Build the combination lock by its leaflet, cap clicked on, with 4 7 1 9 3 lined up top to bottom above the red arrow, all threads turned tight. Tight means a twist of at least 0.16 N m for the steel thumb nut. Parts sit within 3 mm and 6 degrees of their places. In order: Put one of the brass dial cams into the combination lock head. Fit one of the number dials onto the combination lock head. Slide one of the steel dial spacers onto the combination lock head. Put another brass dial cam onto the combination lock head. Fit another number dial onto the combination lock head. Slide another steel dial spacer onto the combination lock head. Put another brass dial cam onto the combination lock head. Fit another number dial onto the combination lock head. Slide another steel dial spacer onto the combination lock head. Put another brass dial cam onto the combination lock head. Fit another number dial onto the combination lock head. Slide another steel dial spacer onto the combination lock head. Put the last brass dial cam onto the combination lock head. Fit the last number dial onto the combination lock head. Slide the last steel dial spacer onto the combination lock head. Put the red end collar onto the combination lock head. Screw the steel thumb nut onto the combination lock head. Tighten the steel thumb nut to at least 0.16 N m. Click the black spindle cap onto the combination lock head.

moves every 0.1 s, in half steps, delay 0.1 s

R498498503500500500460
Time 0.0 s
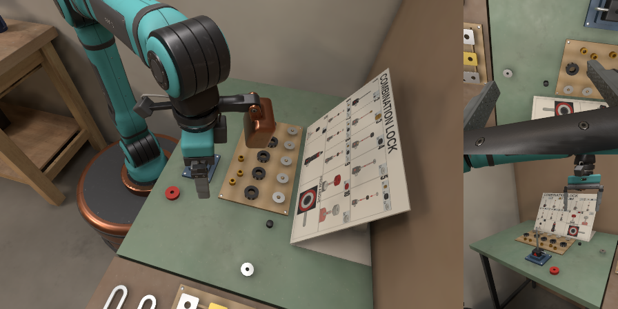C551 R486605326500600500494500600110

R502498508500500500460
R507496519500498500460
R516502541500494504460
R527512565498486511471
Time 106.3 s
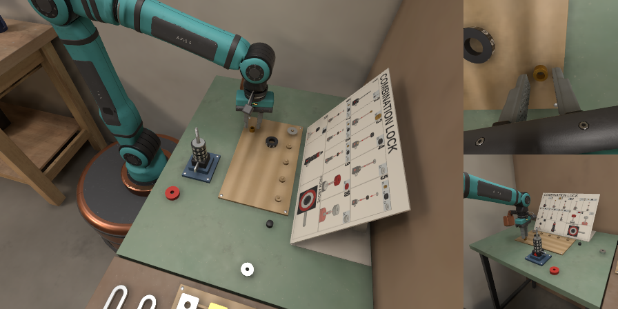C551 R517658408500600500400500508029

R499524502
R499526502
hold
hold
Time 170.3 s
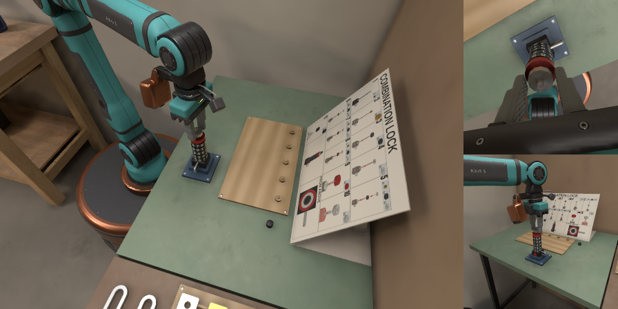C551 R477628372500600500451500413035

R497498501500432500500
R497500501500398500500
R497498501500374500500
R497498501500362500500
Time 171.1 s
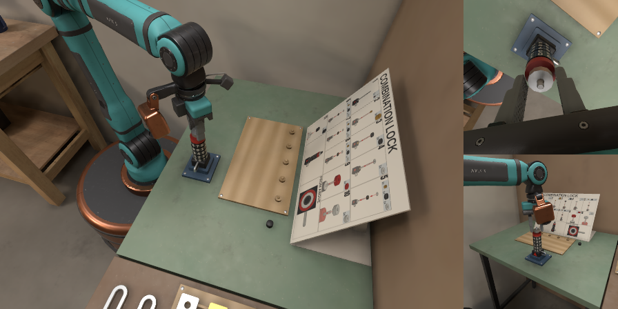C551 R477628372499600500559501419035

R497498501498356499500
R497498501500354500500
R497498501500354500500
R497498501500354500500
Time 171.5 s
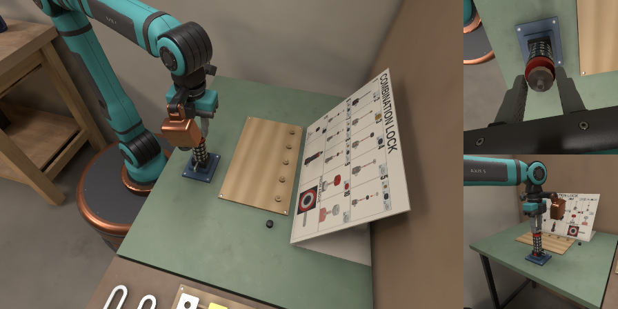C551 R477628372500600500599500484035

R498498499501356498500
R497498501501356498500
R497498501501356498500
R497498501500356500500
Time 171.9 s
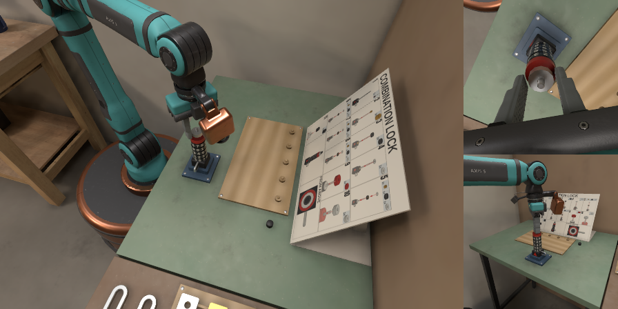C551 R477628372500600500581500559035

R497498501500356500500
R500498500500356500500
R500498500500356500500
R499498502501356498500
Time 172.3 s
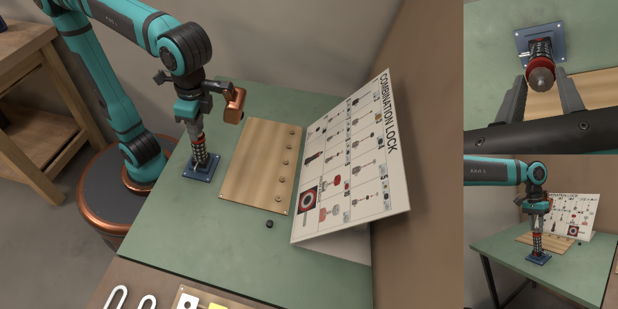C551 R477628372500600500516500599035

R497498501500354500500
R497498501500354500500
R497498501500368500500
R497498501502392501500
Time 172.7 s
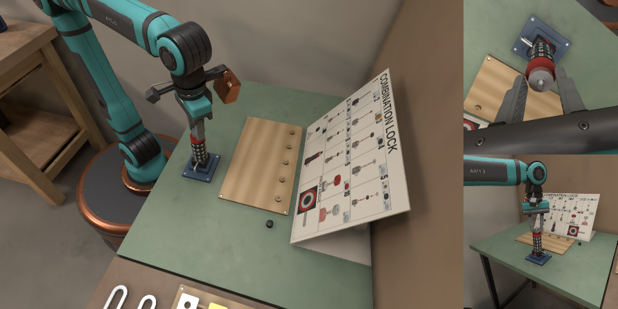C551 R477628372500600500441500581035

R497498501502424501500
hold
hold
R498500499500494500500
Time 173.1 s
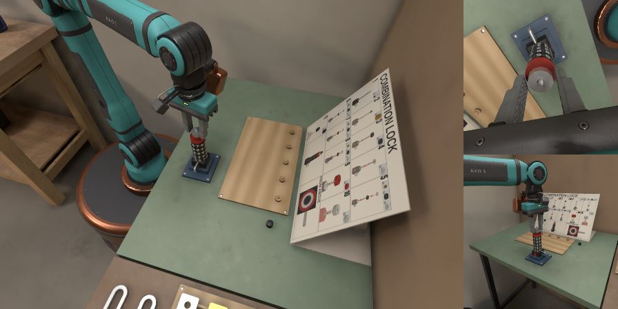C551 R477628372500600500414500550035

R498500499500498500485
hold
R499498502
hold
R499498502500514500500
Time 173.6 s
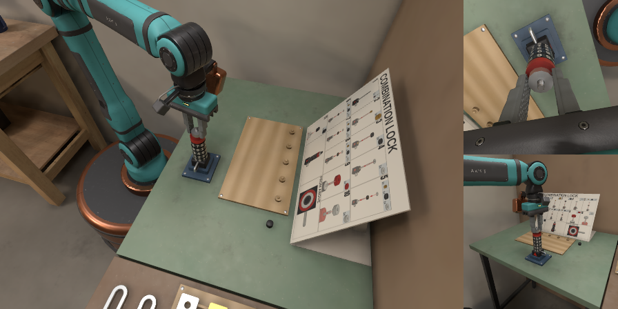C551 R477628372500600500413500549028

R497498501500536500500
R497498501500568500500
R497498501499600497500
R497498501498624499500
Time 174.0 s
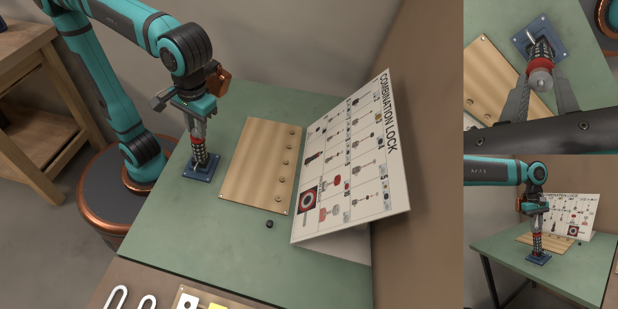C551 R477628372500600500425499566028

R497498501498636499500
R500498500500640500500
R500498500500642500500
R498498499498642499500
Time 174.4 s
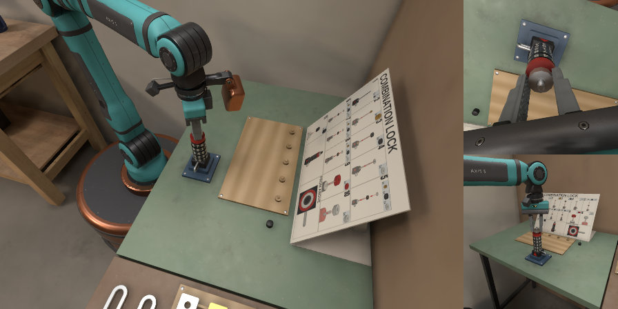C551 R477628372500600500488500599028

R497498501498642499500
R497498501498642499500
R498498499498644499500
R498498499498644499500
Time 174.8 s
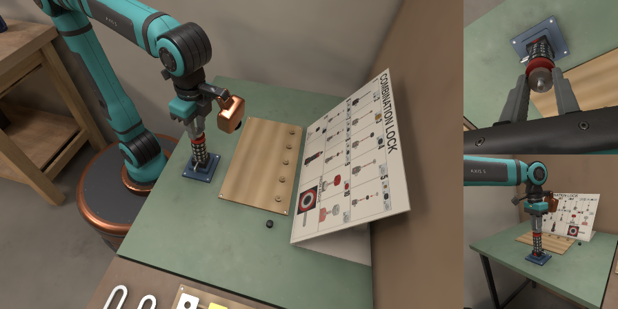C551 R477628372500600500560500580028

R498498499499644502500
R498498499499642502500
R498498499499642502500
R498498499499642502500
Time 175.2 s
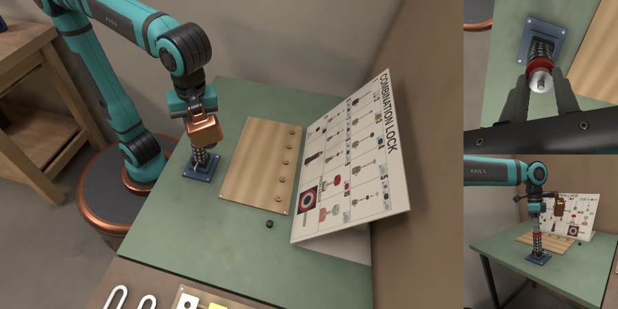C551 R477628372500600500599500514028

R497498501499642502500
R497498501499642502500
R497498501499644502500
R497498501499644502500
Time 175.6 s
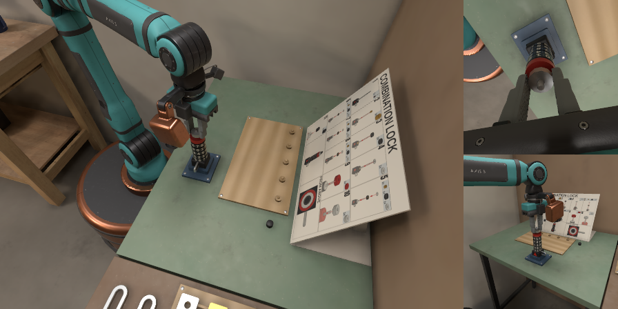C551 R477628372500600500581500441028

R497498501500644500500
R497498501500630500500
R497498501500608500500
R498498499500576500500
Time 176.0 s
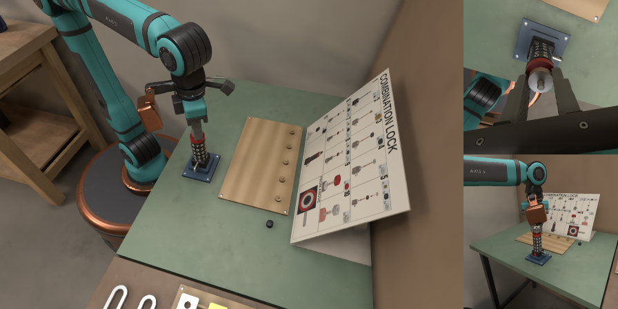C551 R477629372500600500519500402029

hold
hold
R498498499500508500500
hold
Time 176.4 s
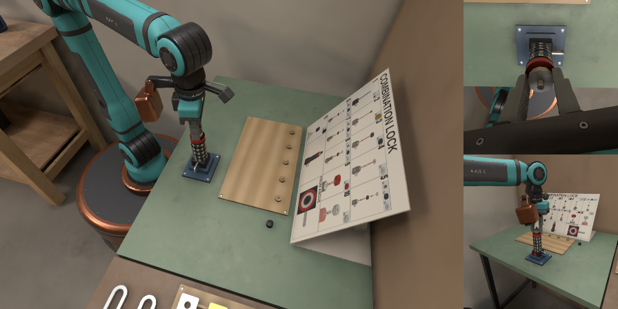C551 R477629372500600500495500400029

hold
hold
R497498501500502500510
hold
